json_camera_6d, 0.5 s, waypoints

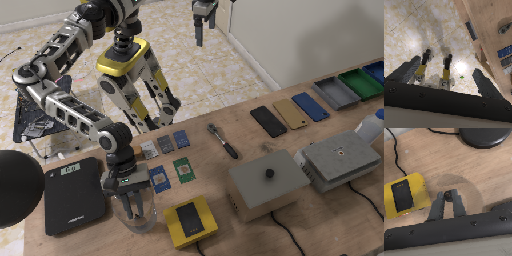R -146 218 647, 16 94 30, -97 20 -13, 17. L 49 -333 882, 3 62 78, -39 73 -56, 110. Camera 732, -3 -62 -78
{"right": {"position": [-0.146, 0.218, 0.647], "rotation": [0.183, 0.273, -0.945, -0.970, 0.205, -0.129], "gripper": 0.017}, "left": {"position": [0.049, -0.333, 0.882], "rotation": [0.919, 0.293, -0.263, -0.393, 0.728, -0.562], "gripper": 0.110}}

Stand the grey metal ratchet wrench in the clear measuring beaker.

{"right": {"position": [-0.157, 0.152, 0.626], "rotation": [0.187, 0.276, -0.943, -0.970, 0.202, -0.133], "gripper": 0.017}, "left": {"position": [0.049, -0.333, 0.882], "rotation": [0.919, 0.293, -0.263, -0.393, 0.728, -0.562], "gripper": 0.110}}
